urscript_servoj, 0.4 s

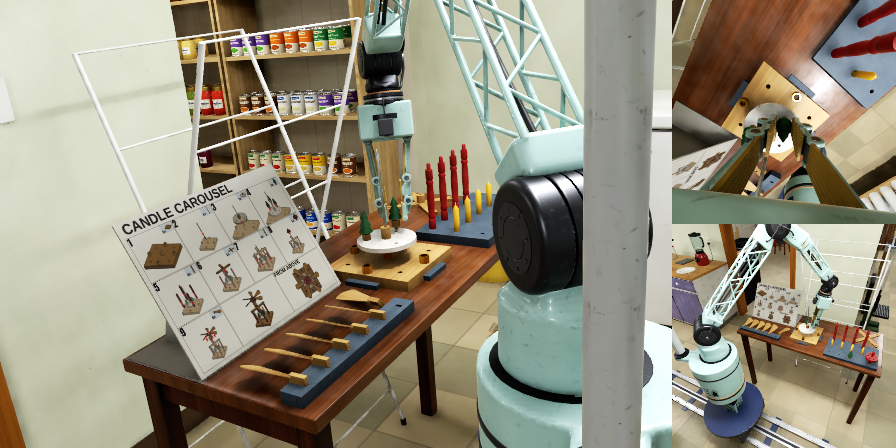R joints 57 38 101 3 52 14, 432 -585 119, -8 19 -98, -95 -30 2, 29. Torso joints 25. Base. Camera -14 801 579, 37 -87 -31, -93 -36 -11
servoj([0.9887, 0.6636, 1.7668, 0.0523, 0.9130, 0.2455])
rq_move(213)
set_torso([0.025])
set_base([0.000, 0.000, 0.0000])

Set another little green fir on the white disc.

servoj([0.9884, 0.6745, 1.7730, 0.0530, 0.8948, 0.2450])
rq_move(254)
set_base([0.000, 0.000, -0.0001])
